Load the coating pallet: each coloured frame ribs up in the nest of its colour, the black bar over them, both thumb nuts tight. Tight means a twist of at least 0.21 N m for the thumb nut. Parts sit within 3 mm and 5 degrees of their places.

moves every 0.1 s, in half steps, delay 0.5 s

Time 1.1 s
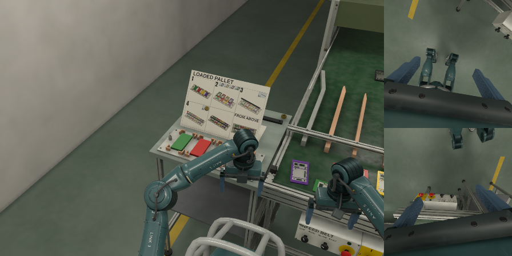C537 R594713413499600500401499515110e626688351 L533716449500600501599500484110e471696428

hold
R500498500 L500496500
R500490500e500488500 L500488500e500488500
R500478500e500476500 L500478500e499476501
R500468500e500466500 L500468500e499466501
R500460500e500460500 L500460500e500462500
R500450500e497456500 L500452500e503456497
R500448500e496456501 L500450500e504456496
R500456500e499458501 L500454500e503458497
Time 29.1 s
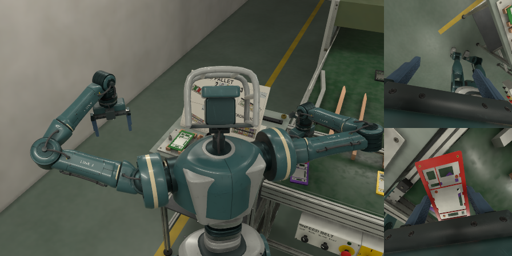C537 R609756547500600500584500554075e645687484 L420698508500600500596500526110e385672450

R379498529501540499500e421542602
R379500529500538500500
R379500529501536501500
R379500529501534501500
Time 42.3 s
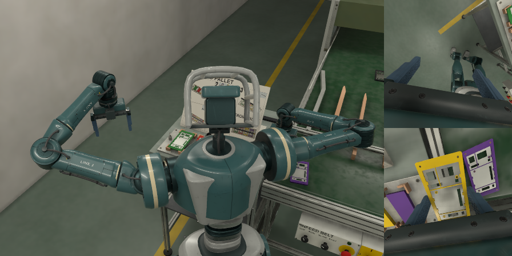C537 R585756546500600500589500455075e642696499 L420698508500600500596500526110e385672450

R383500530e400530581
R391504528e409504570
R403510525e423488556
R424520520e438494537
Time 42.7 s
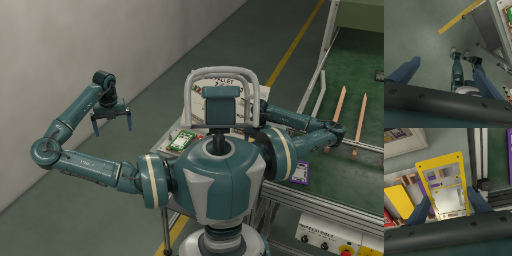C537 R559756553500600499589500455075e626714523 L420698508500600500596500526110e385673450

R446530514
R469536509
R487532504
R497518500
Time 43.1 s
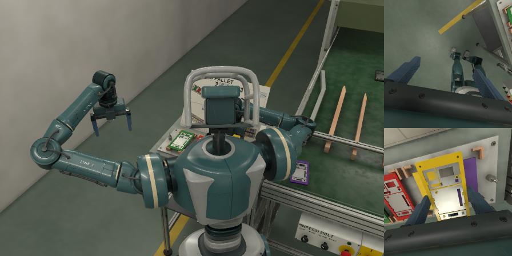C537 R535757559501600500589499455075e605717539 L420698508500600500596500526110e385672450

hold
R500500500
hold
hold
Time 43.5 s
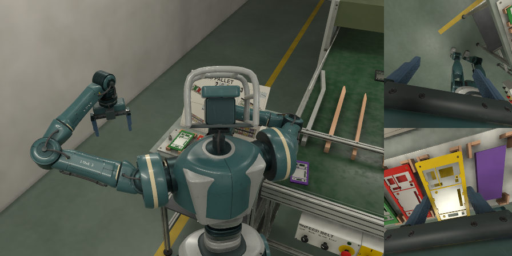C537 R527763561500600500589500455075e598718541 L420698508500600500596500526110e384672450

R500504500
R501508501
R501510501
R501510501
R501510501
R501510501
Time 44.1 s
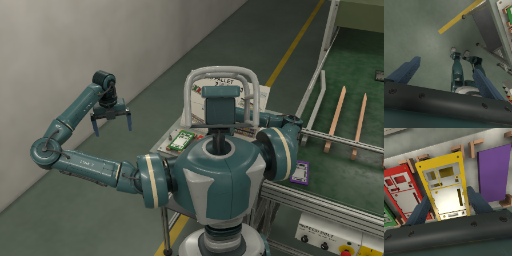C537 R526765561500600500589500455075e598719541 L420698508500600500596500526110e384672450

R500510500
R500508500
R500508500
R500510500
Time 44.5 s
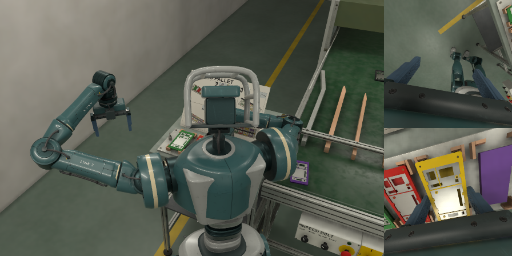C537 R527767562500600500589500455075e598720541 L420698508500600500596500526110e384672450

R500510500
R500510500
R500510500
R500510500
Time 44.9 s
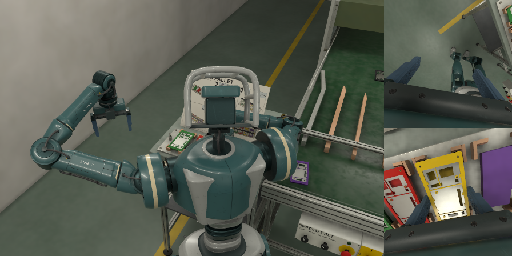C537 R527770562500600500589500455075e598721540 L420698508500600500596500526110e384672450

R500500500
hold
R500498500
hold
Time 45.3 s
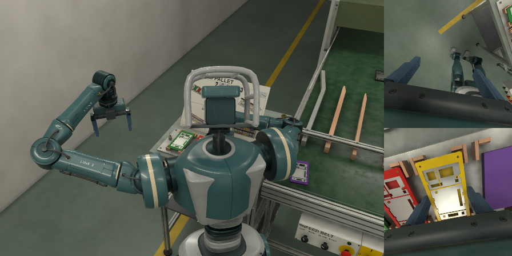C537 R527771562500600500589500455075e598722540 L420698508500600500596500526110e384672450

hold
hold
R500500500500500500514
R500500500500500500512
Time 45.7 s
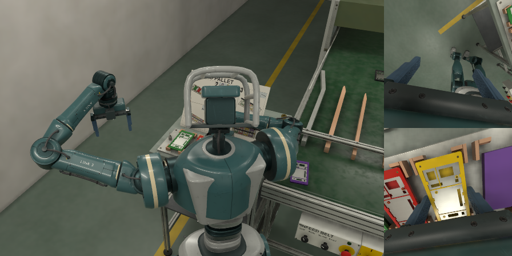C537 R527771562500600500589500455075e598722540 L420698508500600500596500526110e384672450

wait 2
R500488500
R500468500
R514448497
R538434490
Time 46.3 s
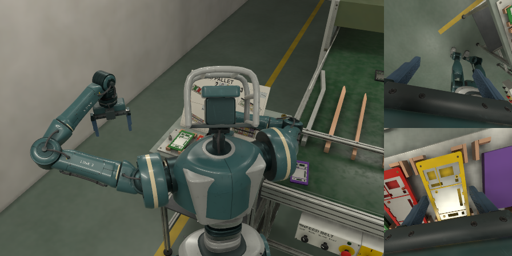C537 R527771562500600500589500455087e598722540 L420698508500600500596500526110e384672450

R566446481500498500500
R590476474500496500500
R604500471497494500500
R609508470497492500500
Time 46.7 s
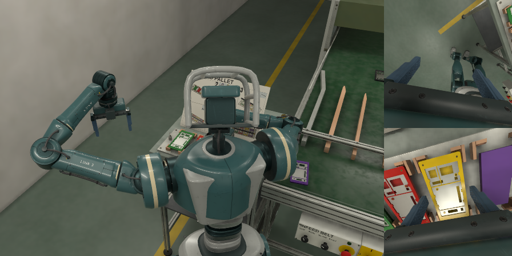C537 R528765561500600500589500455087e600719541 L420698508500600500596500526110e384672450

R609510470499492499500
R607510468499492499500
R609508467500492500500
R610508468500492500500
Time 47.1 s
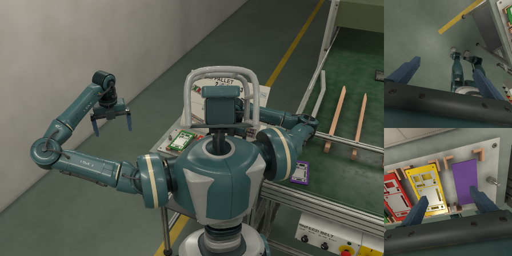C537 R546758556500600500590501457087e617714532 L420698508500600500596500526110e384672450

R609508470499494499500
R609508470499494499500
R604508468497492500500
R599508471500494500500
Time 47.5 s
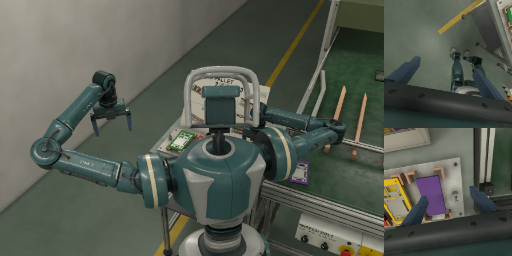C537 R571760549500600500593500463087e636705512 L420698508500600500596500526110e384672450

R588508474500496500500e507456428
R575506478500496500500
R561504484
R545504486499498499500
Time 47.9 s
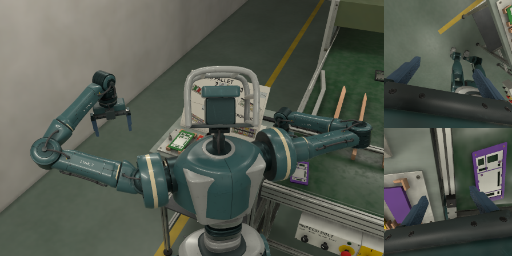C537 R591762544500600500595500467087e643693495 L420698508500600500596500526110e384672450

R528502491
hold
hold
R500500500
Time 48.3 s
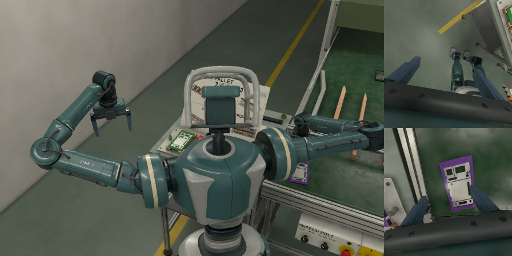C537 R611763538500600500596501471087e645681477 L420698508500600500596500526110e384672450

R500500500
R499508496
R497520492500502500500
R496532487
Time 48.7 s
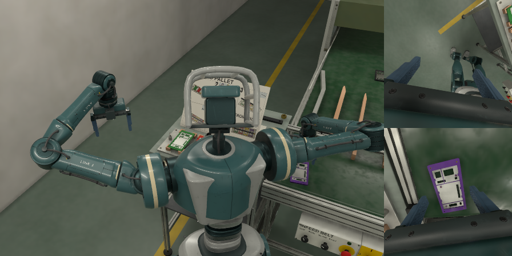C537 R615764537500600500596500471087e645680475 L420698508500600500596500526110e384672450

R497542486
R497542489
R499536493
R500528497
R500518500
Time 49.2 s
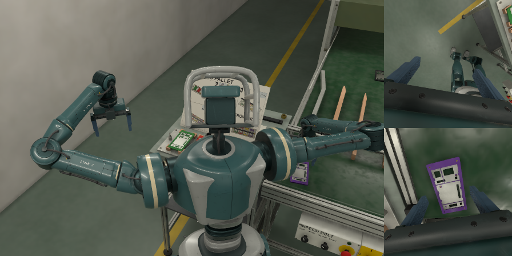C537 R614767536500600500596500471087e645680475 L420698508500600500596500526110e384672450

R500510500
R500504500
hold
hold
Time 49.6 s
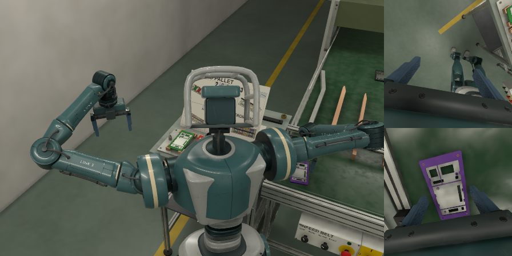C537 R614775534500600500596500470087e645681478 L420698508500600500596500526110e384672450

R500500500500500500460
R500500500500502500460
R500500500500502500460
R500500500500500500460
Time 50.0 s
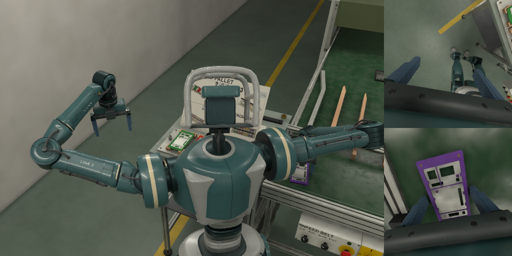C537 R614777534500600500596500470087e645682479 L420698508500600500596500526110e384672450

R500500500500500500490
R500500500500500500490
R500500500500500500490
hold
hold
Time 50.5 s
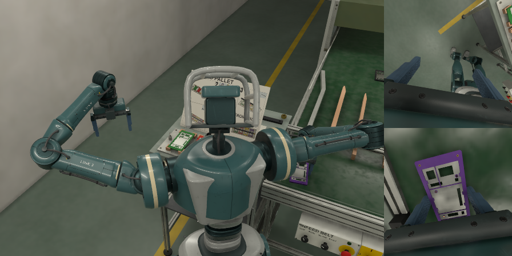C537 R614777534500600500595500470075e645682479 L420698508500600500596500526110e384672450

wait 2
R500478500
R499454501
R489430503500502500500
R473418507500504500500
R444430515500506500500e503516508
R417452522500506500500
R400476528500508500500
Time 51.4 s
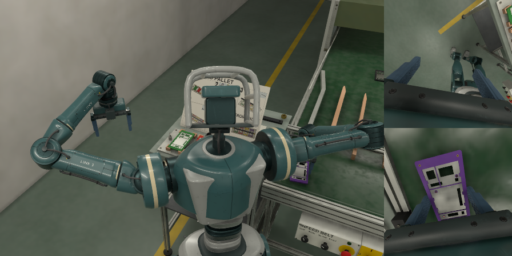C537 R614774534500600500595500470075e645681478 L420698508500600500596500526110e384672450

R393494529500510500500
R391500528500508500500
R391500528501508501500
R391500528501508501500
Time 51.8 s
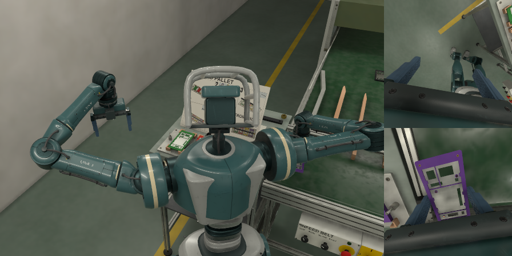C537 R602757536500600500594500466075e645682479 L420698508500600500596500526110e384672450

R393500526500508500500
R401504526500508500500
R411512522501506501500
R431522516e448532553
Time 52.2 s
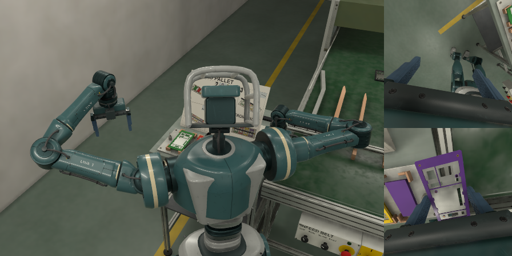C537 R582757541501600500592499461075e643693496 L420698508500600500596500526110e384672450

R452530512
R473532507
R487528501
R497516500
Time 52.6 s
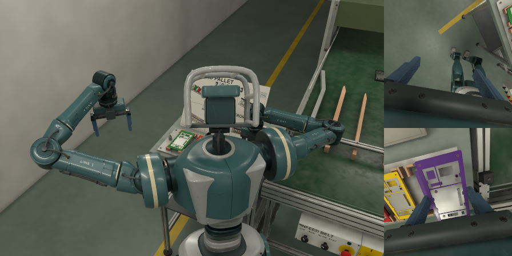C537 R559757547501600500589499455075e630710519 L420698508500600500596500526110e384672450

hold
R500500500
hold
hold
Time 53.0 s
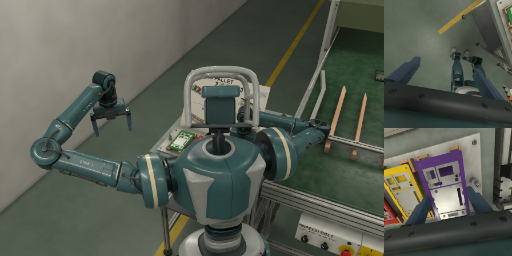C537 R550764549500600500589500455075e621716527 L420698508500600500596500526110e384672450

R500504500
R500508500
R500510500
R500510500
R500510500
R500510500
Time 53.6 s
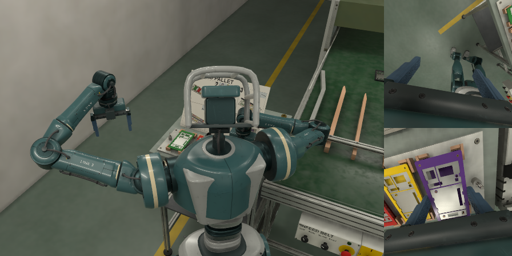C537 R550765549500600500589500455075e621717527 L420698508500600500596500526110e384672450

R500510500
R500510500
R500510500
R500510500
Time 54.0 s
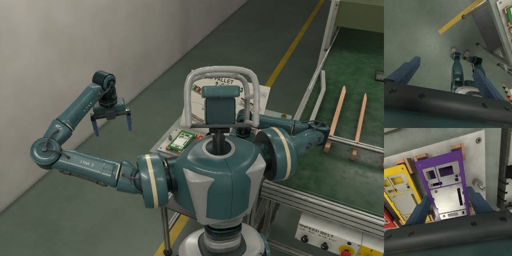C537 R550768549500600500589500455075e621718527 L420698508500600500596500526110e384672450

R500510500
R500510500
R500498500
hold
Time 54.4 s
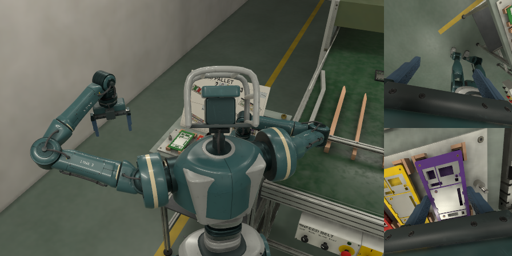C537 R550770549500600500589500455075e621718526 L420698508500600500596500526110e384672450

hold
hold
R500500500
hold
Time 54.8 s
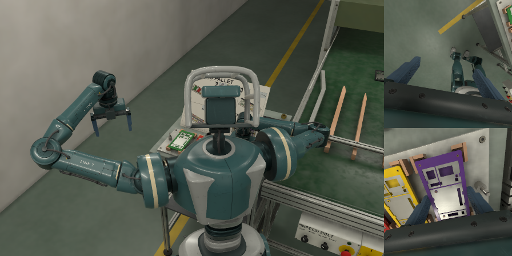C537 R550771550500600500589500455075e621719526 L421698508500600500596500526110e384672450

hold
R503500500500502500500
R503502500
R501504499
R501508499
R501510499
R500508500
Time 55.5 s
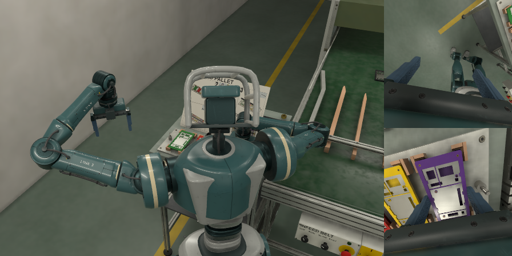C537 R550771550500600500589500455075e621719526 L420698508500600500596500526110e384672450

R500500500
hold
hold
hold
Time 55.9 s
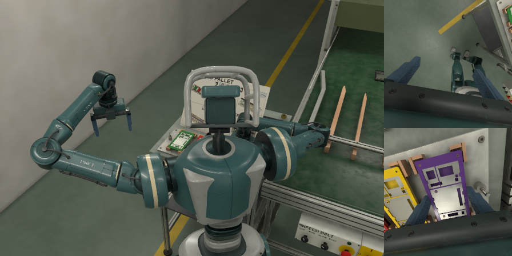C537 R550772550500600500589500454075e621719526 L420698508500600500596500526110e384672450

hold
hold
R500500500500500500514
R500500500500500500512
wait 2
R500492500
